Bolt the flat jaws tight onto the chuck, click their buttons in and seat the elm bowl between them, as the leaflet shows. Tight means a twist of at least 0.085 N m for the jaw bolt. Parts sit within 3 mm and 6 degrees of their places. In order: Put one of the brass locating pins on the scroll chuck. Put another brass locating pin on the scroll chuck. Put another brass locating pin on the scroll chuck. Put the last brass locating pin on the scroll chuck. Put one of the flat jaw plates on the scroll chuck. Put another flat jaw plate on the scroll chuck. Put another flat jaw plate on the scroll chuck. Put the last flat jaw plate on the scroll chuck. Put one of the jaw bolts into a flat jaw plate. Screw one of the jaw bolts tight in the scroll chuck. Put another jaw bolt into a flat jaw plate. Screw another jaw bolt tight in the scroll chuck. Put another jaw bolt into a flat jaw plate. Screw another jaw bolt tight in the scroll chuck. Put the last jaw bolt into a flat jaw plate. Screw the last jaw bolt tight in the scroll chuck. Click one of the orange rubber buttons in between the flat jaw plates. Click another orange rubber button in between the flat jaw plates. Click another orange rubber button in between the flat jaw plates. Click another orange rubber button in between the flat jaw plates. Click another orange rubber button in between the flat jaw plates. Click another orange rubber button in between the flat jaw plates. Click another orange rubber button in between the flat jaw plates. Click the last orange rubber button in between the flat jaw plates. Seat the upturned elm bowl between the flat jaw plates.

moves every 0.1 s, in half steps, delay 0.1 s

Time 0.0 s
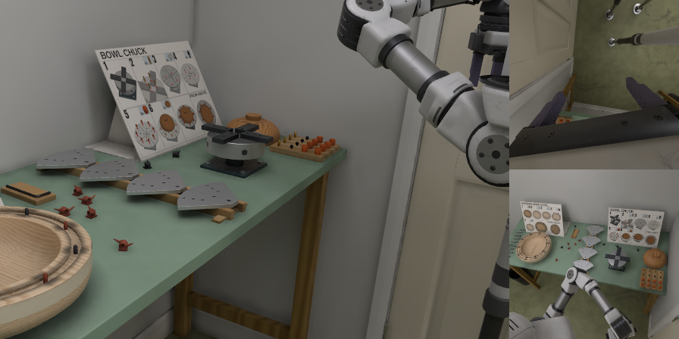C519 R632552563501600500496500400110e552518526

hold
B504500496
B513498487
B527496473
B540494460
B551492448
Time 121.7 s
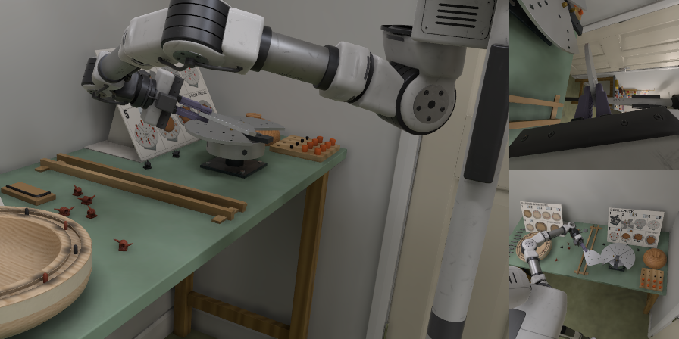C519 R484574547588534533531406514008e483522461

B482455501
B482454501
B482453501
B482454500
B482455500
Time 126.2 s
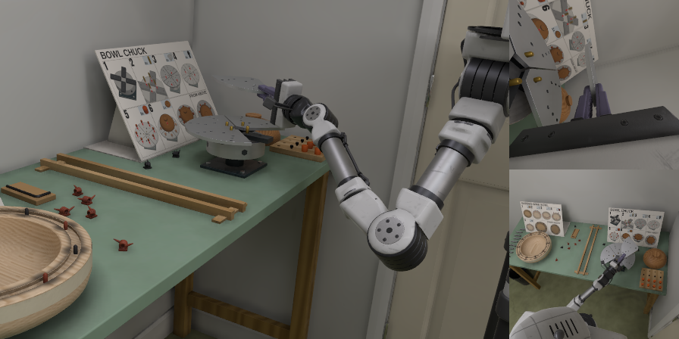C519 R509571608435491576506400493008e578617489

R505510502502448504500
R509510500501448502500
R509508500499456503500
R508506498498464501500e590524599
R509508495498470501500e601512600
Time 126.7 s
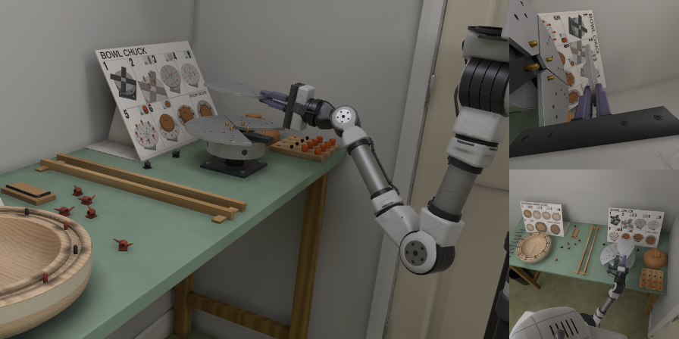C519 R510574607410490543509400496008e604632521

R510508497500468500500e630498623
R508504494500460500500e635478641
R516510496498454496500e627458639
R517512493498450496500e603446624
R517512493498450496500e570446601
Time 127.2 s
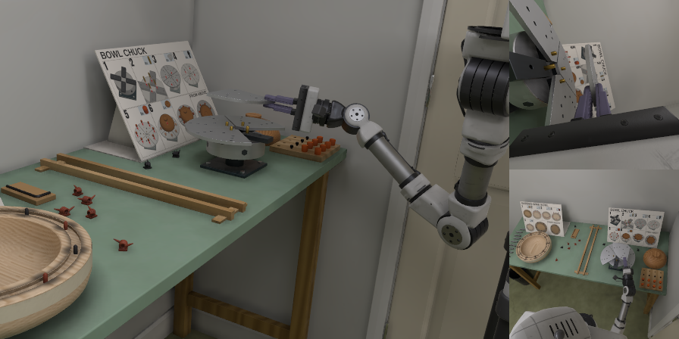C519 R512576605401493507507400500008e635625554

R519512492497450495500
R518510491499450494500
R520508491500450496500
R522510490500450496500
R524514489502450495500
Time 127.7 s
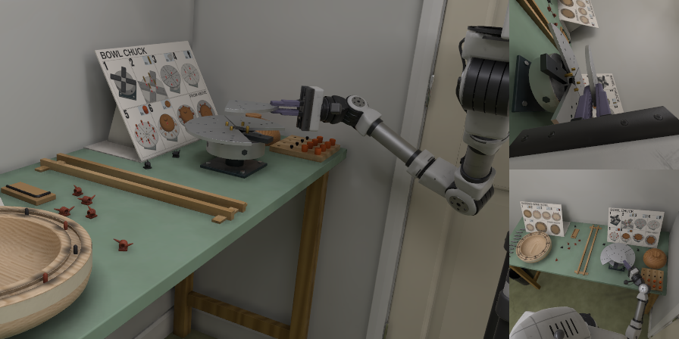C519 R517580602407498462501400502008e639613573

R527518490503456496500
R525524496501470497500
R520524499500486500500
R510514497
R504504498498498501500
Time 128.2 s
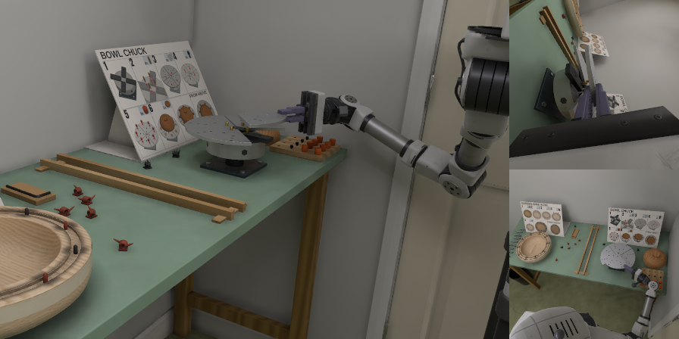C519 R523585600419501442498400500008e638609580

hold
hold
R503504496500498504500
R507508492501496506500
R507514492500494504500
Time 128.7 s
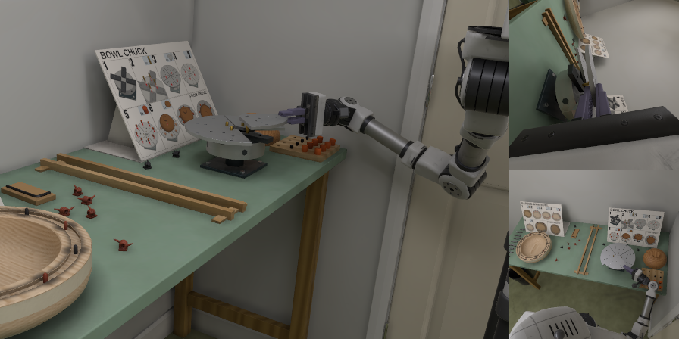C519 R523586600420500440500400500008e637609579

R506516494499496503500
R503514496
R502512499
R500508500
R500508500
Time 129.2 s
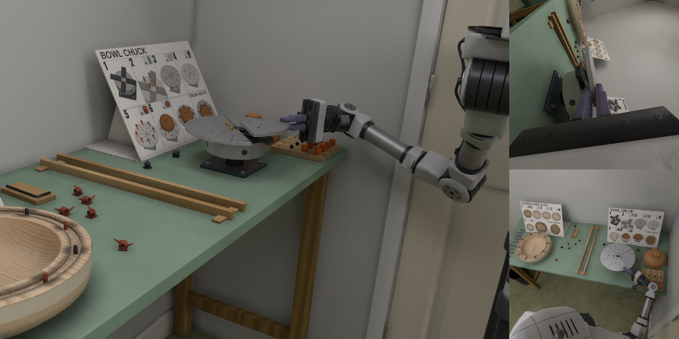C519 R524589599421500438501400500008e637610578

R499508498
R500506500
hold
R500500500
hold
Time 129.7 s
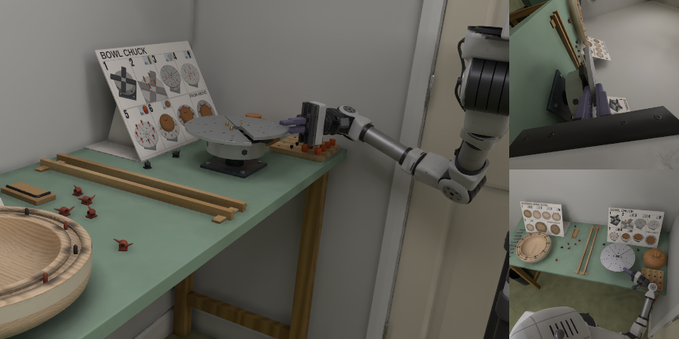C519 R524591599421500438501400500008e637611577

hold
R500504500
R500512500
R500516500
R500514500
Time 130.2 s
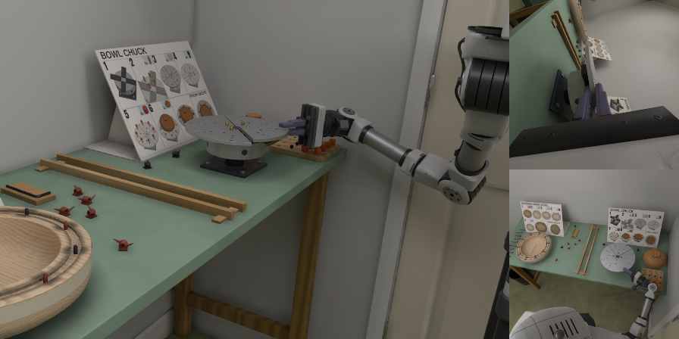C519 R524593599421500438501400500008e637611576

R501508502
hold
hold
R500500500
R500502500502500499540
R500502500502500499540
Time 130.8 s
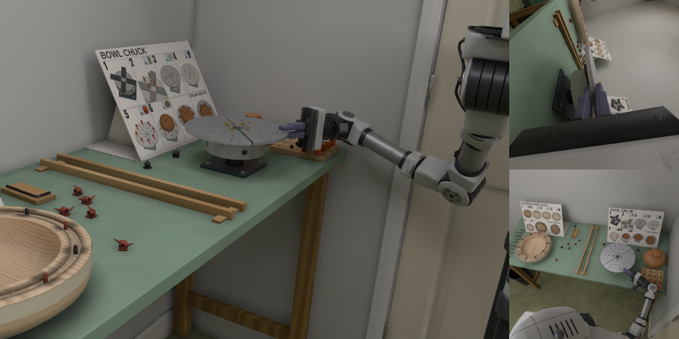C519 R524594599421499438501400500008e636612576

R500502500502500499540
R500502500500500500540
R500500500500500500540
R500500500500500500540
hold
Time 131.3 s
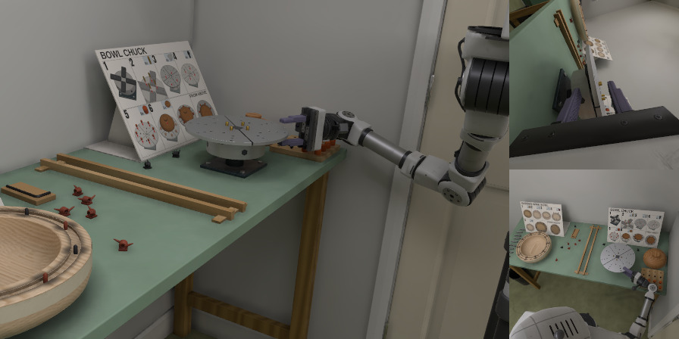C519 R524594599421500438501400500063e636612576

hold
hold
hold
R522494515
R541486530
R545480542500502500500
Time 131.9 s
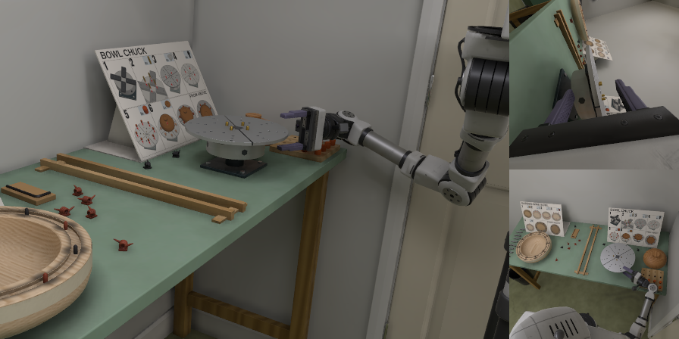C519 R526594601421500438501400500075e638611577

R529478541498506501500
R513480541497514504500
R503478539497522504500
R498478538496532505500
R495480537494540506500
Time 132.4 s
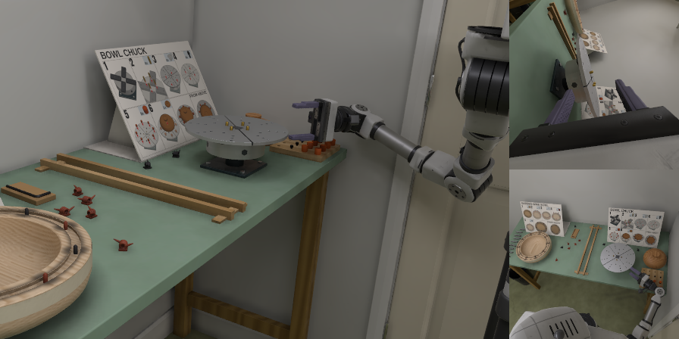C519 R531588611415497448503400501075e641610576

R495482537492548506500e504542439
R496482539492552506500
R497482540490558507500
R498484539488562507500
R499484537487566505500e478546412
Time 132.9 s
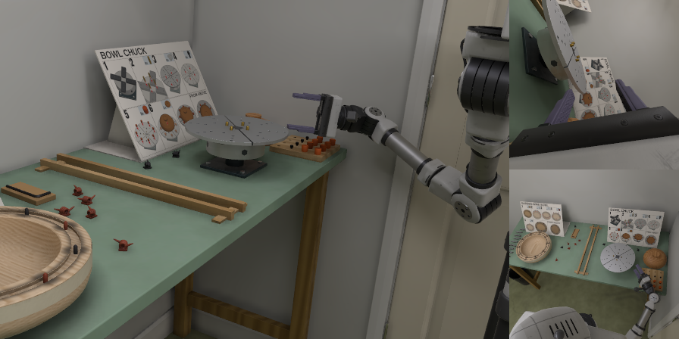C519 R530584621401490491509401506075e642621558

R502484533487566505500
R502484529486564503500
R503484526486560503500
R502486524485558501500
R503490523482556501500e342522396
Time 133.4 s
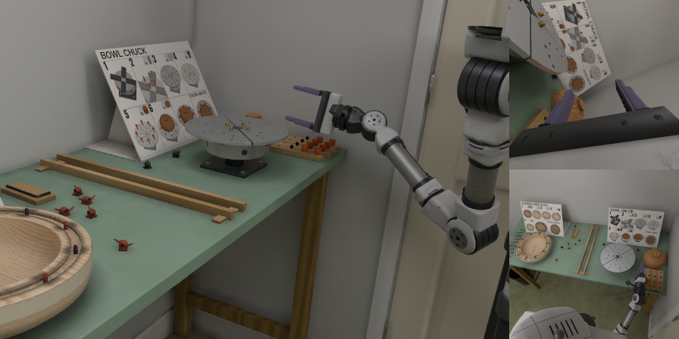C519 R530580629412490547517402511075e624631536

R504496520478556498500e342504403
R506496520476556497500e349486418
R507498517475556495500e344466420
R509498516472554495500e327438418
R507500512468552495500e318410418
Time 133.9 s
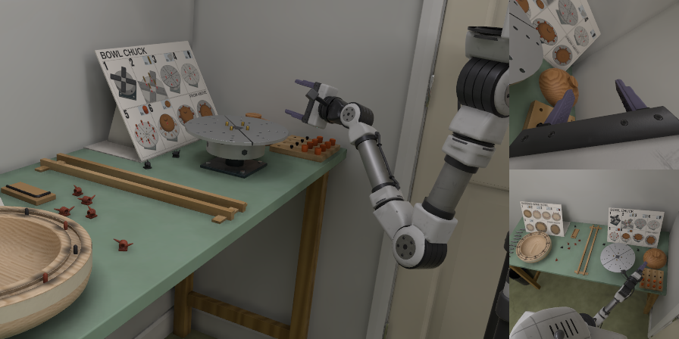C519 R533578635445504584524405520075e584626514

R506502508462548493500e324388431
R506504503460544492500e345374447
R509506500457538491500
R512506496453532493500
R520506491449524493500
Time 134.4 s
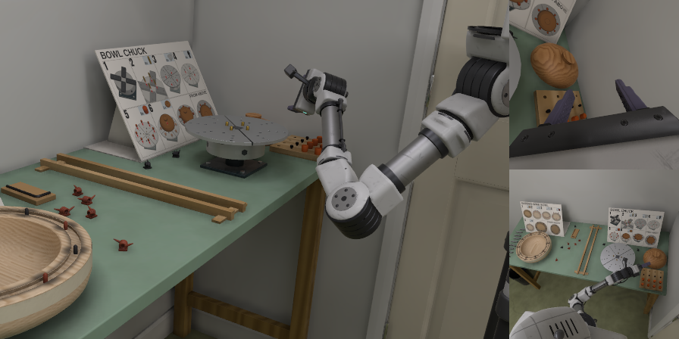C519 R536578636481536591531414540075e547596503

R527504488447520494500
R537504485447516494500
R544506481445512495500
R551504477444510498500
R555504475443508499500
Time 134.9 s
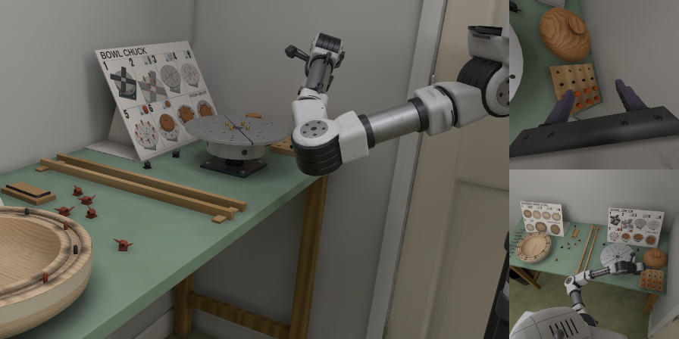C519 R545579632496574567536439571075e532568513

R559502471441506500500
R563502469441506500500
R565502465443508499500
R565502465443508499500e502422583
R555500468452506499500e505416563
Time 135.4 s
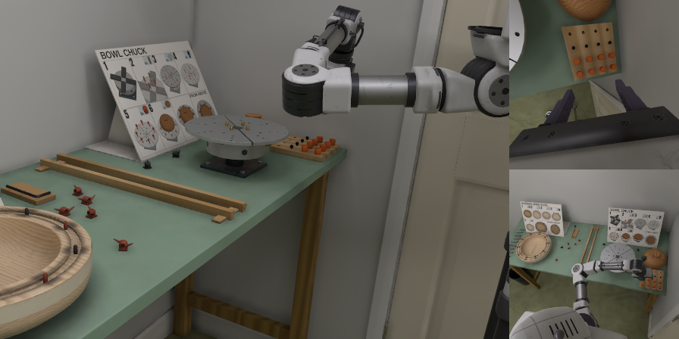C519 R560579624499597522541480589075e528547533

R541498476463506499500e508420544
R524498485478504498500e506450524
R510502493e503486510
Re501496502
hold
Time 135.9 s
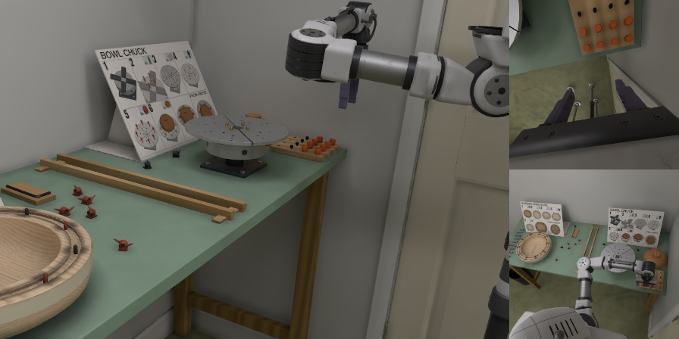C519 R567578619500600499543501590075e529536539

hold
B506497500
B519490500
B534482500
B544476500
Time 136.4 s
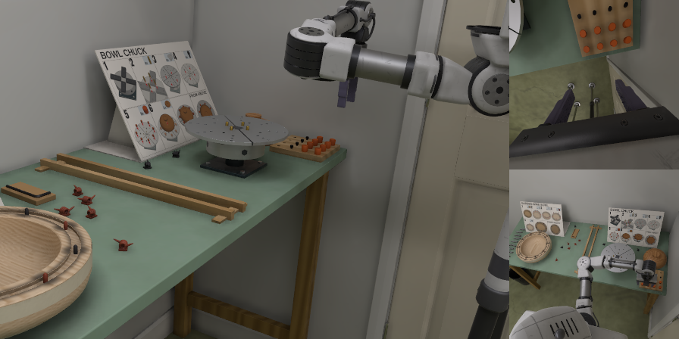C519 R564577623500600500543500590075e525536545

B547475500
B543477501
B533483501
B517491500
hold
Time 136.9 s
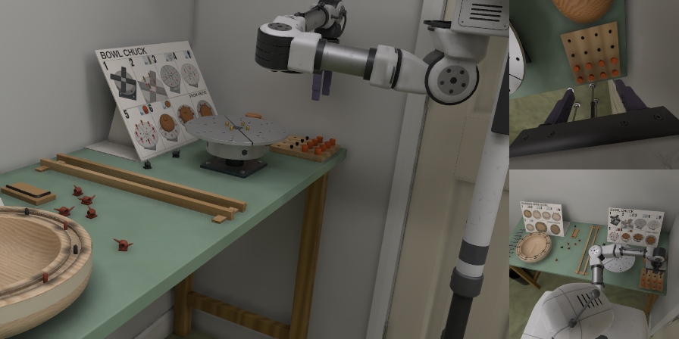C519 R550578643500600499543500590075e512536562

hold
hold
hold
hold
hold
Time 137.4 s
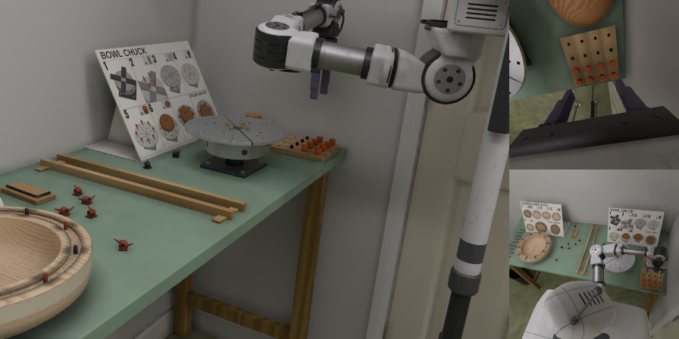C519 R550578642500600500543500590075e513536562

R490516494500500500460
R473538487500500500460
R455562479500502500460
R445578473503504501460
R439588471503504501468e494544442
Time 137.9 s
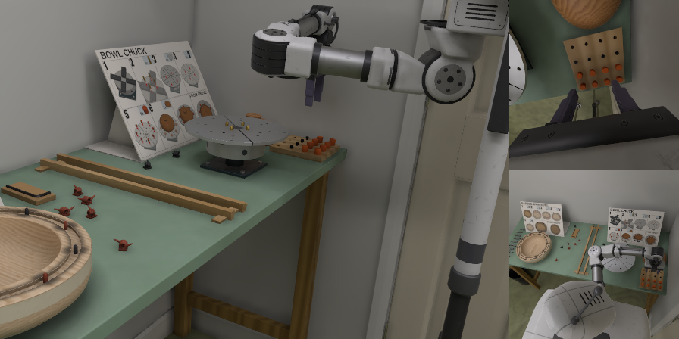C519 R544587639500600500544500590046e511544555

R440588473e497542443
R458574482501502502500e500536462
R482558492e502528483
R496534497
hold
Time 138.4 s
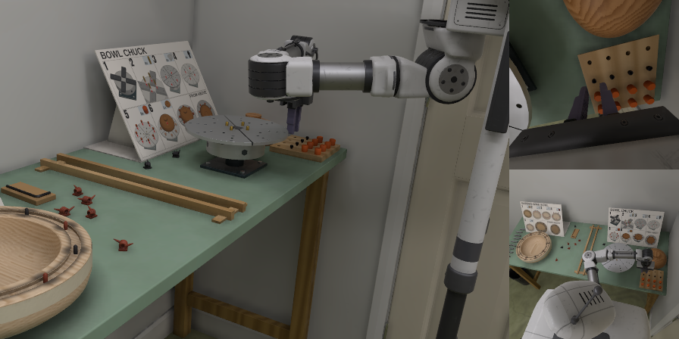C519 R534606634500600501546499589022e511552547

hold
hold
hold
R503510501
R504520500
R504526500
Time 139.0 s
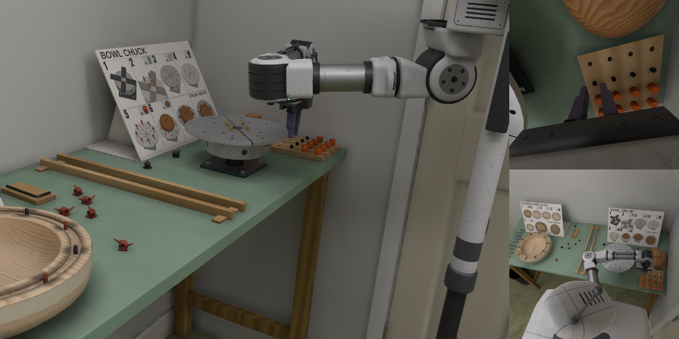C519 R534607634500600501546499589022e511553547

R504526498
R502528499
R502526499
R500516500
hold
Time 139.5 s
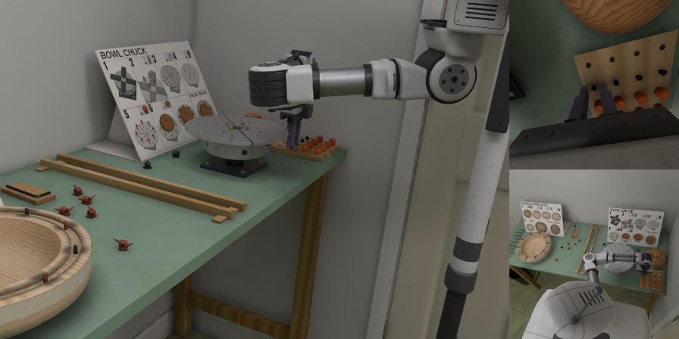C519 R535614634500600501546499589022e512556546

hold
hold
R500500500500500500478
hold
hold
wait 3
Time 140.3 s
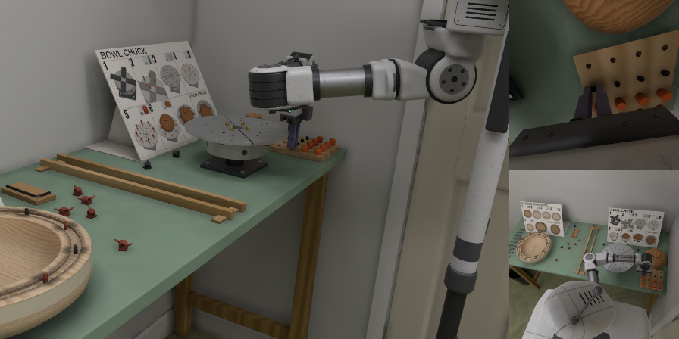C519 R535614634500600501546499589009e512556546

hold
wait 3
R500482500
R500462500500498500500
R497438499500484500500e496468500
R495424496499466498500e496460500
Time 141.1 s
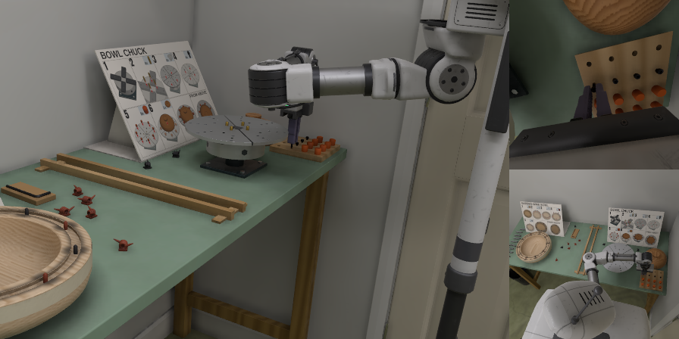C519 R535607634500600501542499591009e511553546

R491422491499434498500e496464493
R489430488499406498500e497466490
R484440483498388496500e498468488
R481446478498382496500e499470480
R477452474498378496500e499474473
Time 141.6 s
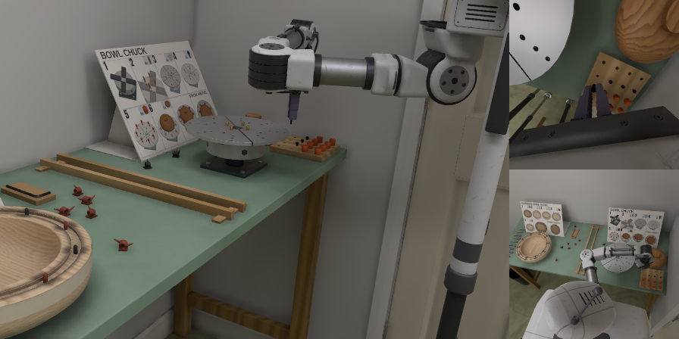C519 R532590631499600500464499593009e511544543

R472458469498378496500
R467468463498378496500
R462474459498378496500e504474457
R461482457499378498500e505476450
R458488456499376498500e507482449
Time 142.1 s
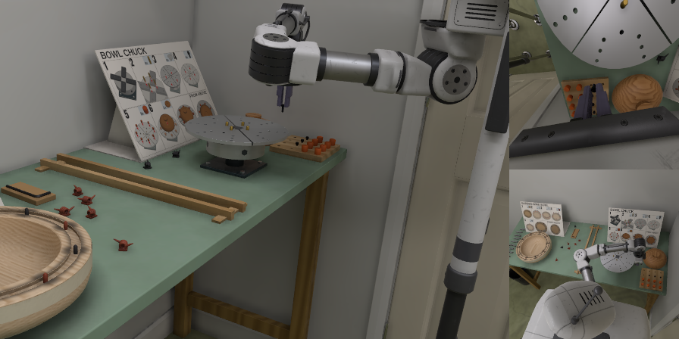C519 R523582621499600499401499512009e512539533

R458494456500376496500e508486448
R458502455500378496500
R458500455498378496500
R458500455499378498500e512488455
R458500455499378498500e514484454
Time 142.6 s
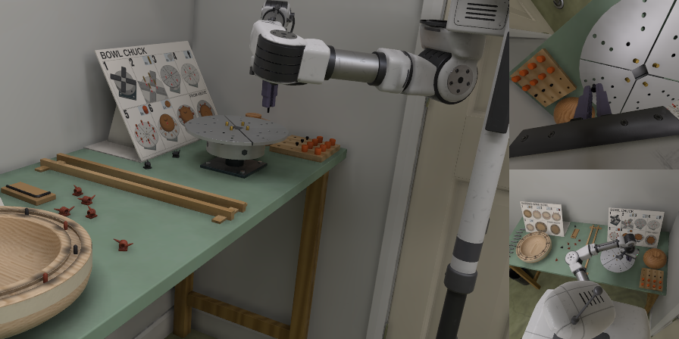C519 R513581610501600499444500417009e514536521

R459500454501378497500e516486453
R459500454501378497500e516492453
R458500456501378497500e516490457
R458500456501378497500e517488459
R458500455501378497500e518488461
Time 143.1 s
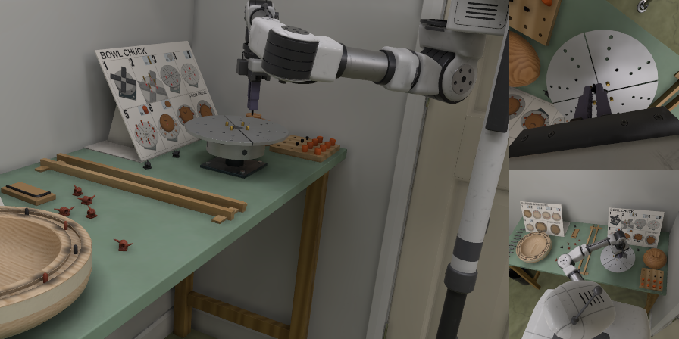C519 R503582598501600500547500411009e518533509

R458500455501378497500e519484463
R458500455501380497500e519482467
R457500453501390497500
R456502451501406497500
R459514454500434500500
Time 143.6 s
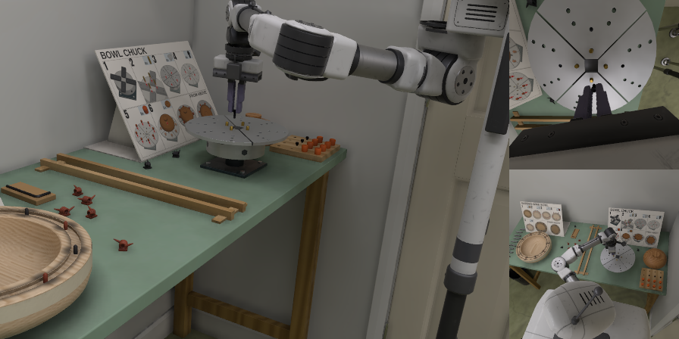C519 R492582586500600501600500491009e523530501

R463524461498464501500
R479518477500486500500
R494506492500496500500
R499500498
R500500500
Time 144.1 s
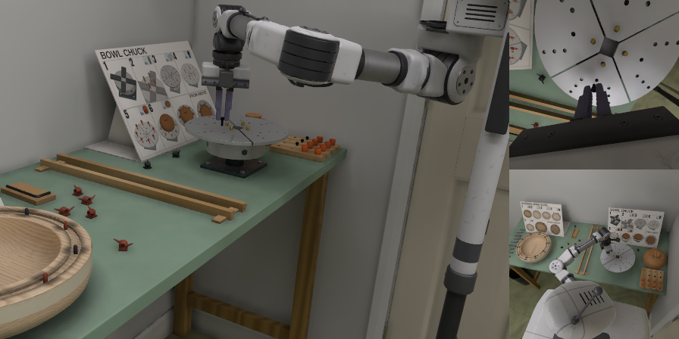C519 R487585581500600501600500508009e524532498

R500502500
R505508502e500498500
R511514503e501502497
R510514502e501504497
R504510500e501506497
